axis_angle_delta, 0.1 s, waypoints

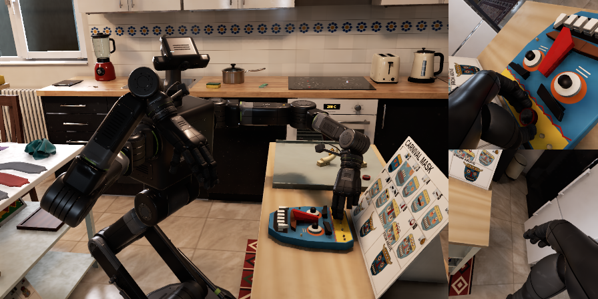R 379 -349 292, 0 0 -100, 100 0 0, 96, tips 15 -12 123, 21 106 124, 4 106 125, -13 107 122, -28 104 102. L 576 97 43, 0 0 -100, -19 98 0, 23, tips 15 -27 125, 24 -65 126, 6 -66 126, -10 -43 56, -22 -42 51. Base. Camera 915 -985 651, -54 77 -34, 82 57 -3

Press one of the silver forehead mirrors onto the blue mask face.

right position: 0.0 0.0 0.0; rotation: -0.92 0.36 0.16 0.3
left position: 0.0 0.0 0.6; rotation: 0.00 -0.08 1.00 0.4; gripper: 2.9; thumb: 0.0 0.2 0.0; index: 0.0 -0.4 0.0; middle: 0.0 -0.3 0.0; ring: 0.0 0.0 0.0; little: 0.1 0.1 0.1
base: 0.0 0.0 0.0
